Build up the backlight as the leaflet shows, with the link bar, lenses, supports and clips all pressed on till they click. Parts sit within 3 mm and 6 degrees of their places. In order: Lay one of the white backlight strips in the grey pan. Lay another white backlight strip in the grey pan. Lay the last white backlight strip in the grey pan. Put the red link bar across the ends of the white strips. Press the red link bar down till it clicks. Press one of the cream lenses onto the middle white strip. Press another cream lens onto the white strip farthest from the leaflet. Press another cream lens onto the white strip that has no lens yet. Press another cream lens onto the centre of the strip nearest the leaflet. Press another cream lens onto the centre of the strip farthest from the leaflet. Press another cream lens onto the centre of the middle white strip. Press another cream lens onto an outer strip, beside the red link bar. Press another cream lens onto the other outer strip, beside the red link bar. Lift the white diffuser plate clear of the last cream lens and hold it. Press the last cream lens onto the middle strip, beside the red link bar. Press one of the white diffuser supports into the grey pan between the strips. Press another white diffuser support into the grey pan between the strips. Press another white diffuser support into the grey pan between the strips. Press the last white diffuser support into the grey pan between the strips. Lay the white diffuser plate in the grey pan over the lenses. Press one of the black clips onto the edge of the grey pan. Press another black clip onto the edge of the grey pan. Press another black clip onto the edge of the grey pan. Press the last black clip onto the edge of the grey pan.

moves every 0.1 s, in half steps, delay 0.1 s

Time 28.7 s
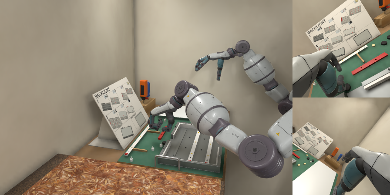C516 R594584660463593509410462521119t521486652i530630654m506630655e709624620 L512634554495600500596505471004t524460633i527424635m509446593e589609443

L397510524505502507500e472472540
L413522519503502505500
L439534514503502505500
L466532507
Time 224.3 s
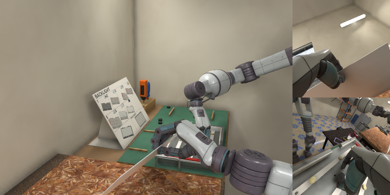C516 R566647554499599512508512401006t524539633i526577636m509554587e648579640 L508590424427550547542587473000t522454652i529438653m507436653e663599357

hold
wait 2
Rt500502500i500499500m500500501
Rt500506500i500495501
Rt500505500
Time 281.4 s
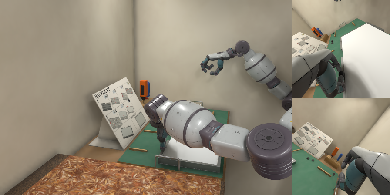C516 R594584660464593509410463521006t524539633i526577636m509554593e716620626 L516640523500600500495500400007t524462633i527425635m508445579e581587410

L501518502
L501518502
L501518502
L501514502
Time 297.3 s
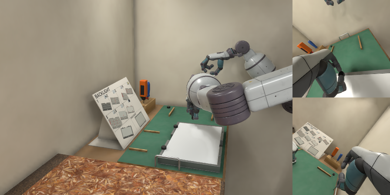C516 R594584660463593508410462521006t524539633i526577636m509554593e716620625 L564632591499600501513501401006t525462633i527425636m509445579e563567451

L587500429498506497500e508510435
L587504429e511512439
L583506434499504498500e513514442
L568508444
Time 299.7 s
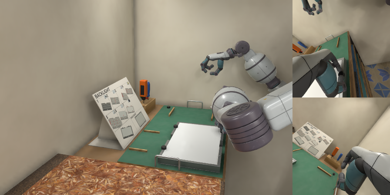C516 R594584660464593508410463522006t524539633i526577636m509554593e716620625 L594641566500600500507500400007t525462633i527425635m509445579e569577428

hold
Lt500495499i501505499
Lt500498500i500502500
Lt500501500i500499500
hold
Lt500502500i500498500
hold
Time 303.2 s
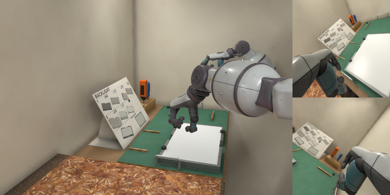C516 R594584660463593508410462521006t524539633i526577636m509554593e716620625 L531604484500600500568500427013t525465633i526419635m509445593e596541362

L460486447498486501500
L476490470498492501500
hold
hold
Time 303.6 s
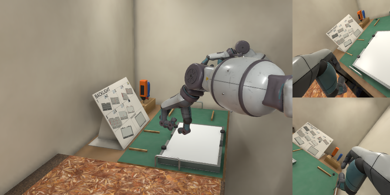C516 R594584660464593509410463521006t524539633i526577636m509554593e716620626 L523601475500600500573500432013t525465633i526419635m509445593e600538358

hold
R484512509499502498500i500501500
R465528517499504496500t500496500i499504500
R446546528497506492500i499505500
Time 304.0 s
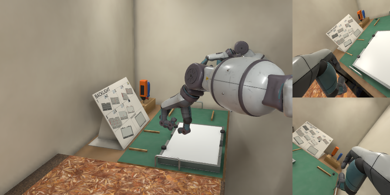C516 R592586661464593508410464523006t524539633i526577636m509554593e716620626 L524601475500600500573500432013t525465633i526419635m509445593e600538358

R434554534496508491500
R429562538495510489500t500498500
R429562538496512488500e437498501
R427562539496514488500
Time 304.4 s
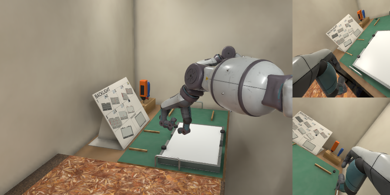C516 R578598668473596507409472529012t524535633i526582636m509554593e706618628 L523601475500600500573500432013t525465633i526419635m509445593e600538358

R424560539496514488500
R424562539496512488500
R426562537496512488500
R426562537496514488500
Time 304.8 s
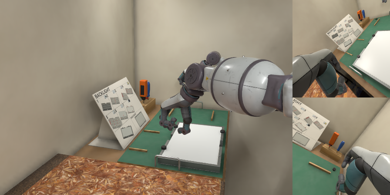C516 R563611677483598505409482538013t524535633i526582636m509554593e691616629 L523601475500600500573500432013t525465633i526419635m509445593e600538358

R426562537498514490500
R426562537498512490500
R428564536498512490500
R432566536498512490500
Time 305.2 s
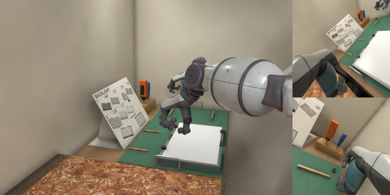C516 R547625685492600502412492547013t524535633i526582636m509554593e674612628 L523601475500600500573500432013t525465633i526419635m509445593e600538358

R442572529496510491500
R459566522498508494500
R476554512500506497500
R491532504502504499500
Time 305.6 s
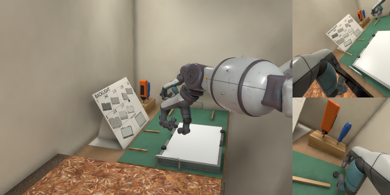C516 R537639690500600499415500553013t524535633i526582636m509554593e660606626 L523601475500600500573500432013t525465633i526419635m509445593e600538358

hold
hold
hold
hold
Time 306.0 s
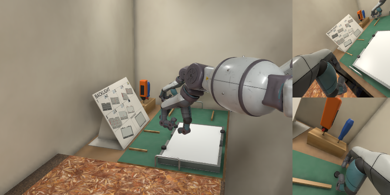C516 R536642690500600500416500554013t524535633i526582636m509554593e658606625 L524601475500600500573500432013t525465633i526419635m509445593e600538358

hold
R500514497
R501528494
R501532494
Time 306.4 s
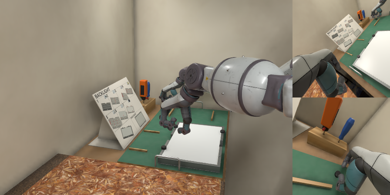C516 R536644690500600500416500554013t524535633i526582636m509554593e658606625 L523601475500600500573500432013t525465633i526419635m509445593e600538358

R499522498
R498516501
R500510500
R499504498
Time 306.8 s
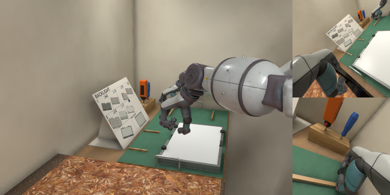C516 R536648690500600500416500554013t524535633i526582636m509554593e659608624 L523601475500600500573500432013t525465633i526419635m509445593e600538358

hold
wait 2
Rt500504500i500496500
Rt500505500i501494500
hold
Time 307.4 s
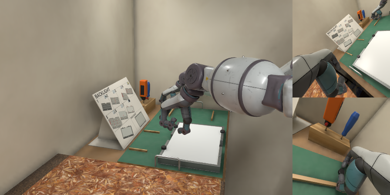C516 R536649690500600500416500554012t524535633i526581636m509554593e659608624 L523601475500600500573500432013t525465633i526419635m509445593e600538358

Ri501494500
Rt500499499i500498498
Rt501501498i501497497m500500497
Rt501504498i501496497m500499496
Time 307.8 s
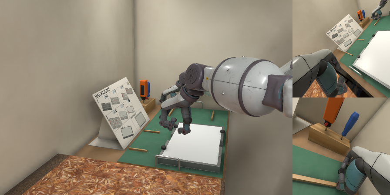C516 R536649690500600500416500554008t524537633i526576635m509554593e659608624 L523601475500600500573500432013t525465633i526419635m509445593e600538358

Rt501504498
R500496500t500505498i500495499m500500496
R500492500m500500496
R500478500t500503500i500497500m500500496
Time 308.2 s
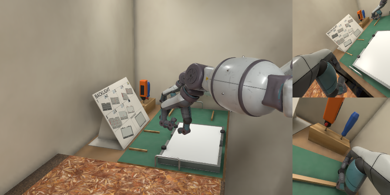C516 R536648690500600500416500554006t524538632i527575635m509554588e659608624 L523601475500600500573500432013t525465633i526419635m509445593e600538358

R500454500t501504499m500500496
R502440486500498500500t501505499i501496499
R506440464500492500500
R512454438499484498500
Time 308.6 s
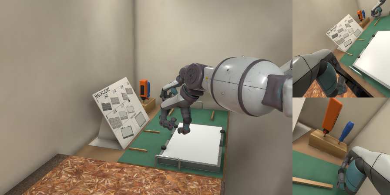C516 R537638687499600500415499553006t524538633i527575636m509554583e659607625 L523601475500600500573500432013t525465633i526419635m509445593e600538358

R518470414499480498500
R522488399499480498500
R524498392499478498500t500504498m500501501
R523502391499478498500
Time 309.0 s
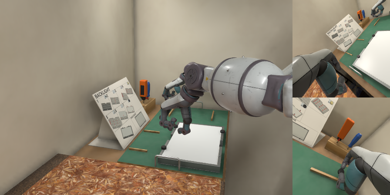C516 R541633669499600501409499541006t524538633i527575636m509554583e666612623 L523601475500600500573500432013t525465633i526419635m509445593e600538358

R520504390499476498500
R520504390497476500500
R522502392497476500500
R523502391498474497500e522524475
